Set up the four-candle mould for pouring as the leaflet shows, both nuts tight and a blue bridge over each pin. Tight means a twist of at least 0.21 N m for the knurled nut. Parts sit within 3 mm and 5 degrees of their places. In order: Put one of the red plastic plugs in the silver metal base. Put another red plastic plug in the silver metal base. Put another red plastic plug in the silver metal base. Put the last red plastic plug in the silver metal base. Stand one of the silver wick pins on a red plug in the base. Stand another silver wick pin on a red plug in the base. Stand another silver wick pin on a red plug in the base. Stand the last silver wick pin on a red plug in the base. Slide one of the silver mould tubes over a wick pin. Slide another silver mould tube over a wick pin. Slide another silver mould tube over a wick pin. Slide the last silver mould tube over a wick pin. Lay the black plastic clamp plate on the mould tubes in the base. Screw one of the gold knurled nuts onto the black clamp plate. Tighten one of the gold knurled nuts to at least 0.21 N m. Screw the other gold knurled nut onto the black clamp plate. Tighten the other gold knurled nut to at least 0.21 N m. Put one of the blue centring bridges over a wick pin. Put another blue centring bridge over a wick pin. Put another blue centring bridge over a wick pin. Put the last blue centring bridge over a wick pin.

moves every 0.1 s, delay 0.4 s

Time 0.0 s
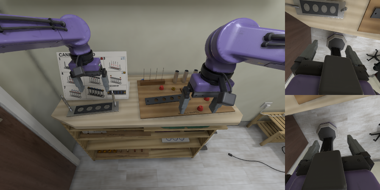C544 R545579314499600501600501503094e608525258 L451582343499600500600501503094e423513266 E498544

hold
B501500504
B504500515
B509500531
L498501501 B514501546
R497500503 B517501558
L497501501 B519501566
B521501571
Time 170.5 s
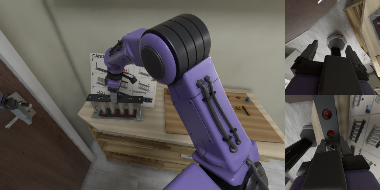C543 R463612362483598494505507600048e513521301 L398582299499600500583501556094e416513219 E466543

R499508500504500498500
R499509499505500497500
R498510499504500497500
Re496502498
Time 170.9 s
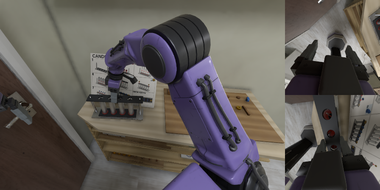C543 R463612362482598495505506600048e513521301 L398582299499600500583501556094e416513219 E466543

R499501502498500501500e502500503
R499501502497500501500
hold
hold
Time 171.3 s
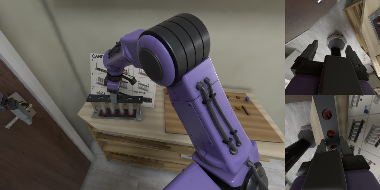C543 R463612362484599501505500600048e511521298 L398582299499600500583501556094e415513220 E466543

hold
hold
hold
R499502502
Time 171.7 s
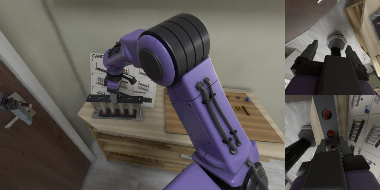C543 R463612362484599498505503600048e512521299 L398582299499600500583501556094e416513219 E466543

R499503502
hold
hold
R499503501
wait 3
R499504501500499501500
R499503501
hold
hold
R500504501
R499503500
hold
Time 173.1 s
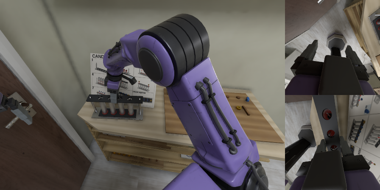C543 R463612362484599498505502600048e512521299 L398582299499600500583501556094e416513219 E466543

R498503500
R498503501
hold
R497503502
R498503502
hold
R499503503
R500503503
hold
R501504502
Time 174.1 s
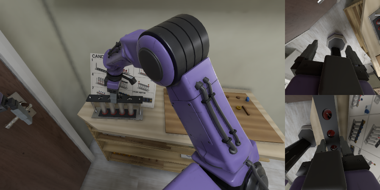C543 R463612362484599498505503600048e512521299 L398582299499600500583501556094e416513219 E466543

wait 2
R502504501
R502503500
hold
R501504500
R501504499
R500503498
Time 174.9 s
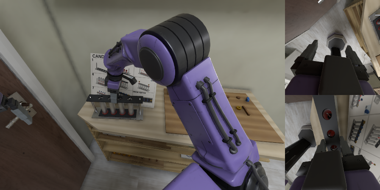C543 R463612362484599498505503600048e512521299 L398583299499600500583501556094e416513219 E466543

R499503499
hold
R498503499
hold
R497503499
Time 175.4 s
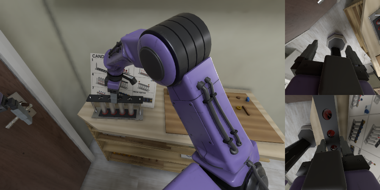C543 R463612362484599499505502600048e512521298 L398583299499600500583501556094e416513219 E466543

R496503500
R496503501
R499501501
R500501500
R500502500501499501500
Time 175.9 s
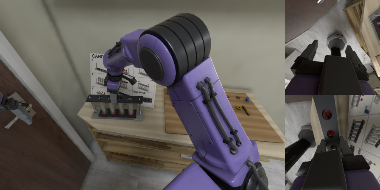C543 R463613361484599498505502600048e511521299 L398582299499600500583501556094e416513219 E466543

R500503500
R500503500501500501500
R499504501
hold
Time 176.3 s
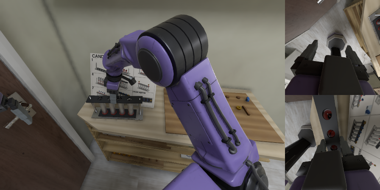C543 R463613361484599498505502600048e511521299 L398582299499600500583501556094e416513219 E466543

R499505501
hold
R499505500501500501500
hold
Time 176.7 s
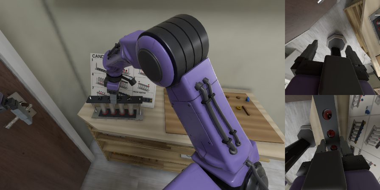C543 R462613362484599499505501600048e511521299 L398582299499600500583501556094e416513219 E466543

R499504501
hold
R500504501
R500503501
R500503500
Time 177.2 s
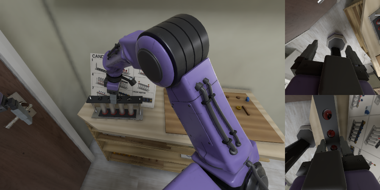C543 R463613362484599500505500600048e511521298 L398582299499600500583501556094e416513219 E466543

hold
R499503500
R498503501
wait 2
R499503502
hold
R498503503
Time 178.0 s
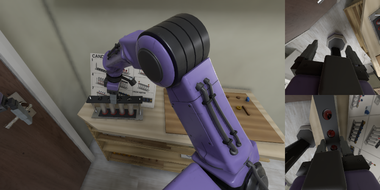C543 R462613362484599500505500600048e511521298 L398582299499600500583501556094e416513219 E466543

R499503503
R500503503
R501503503
hold
R500503501
R501503501
R501504500
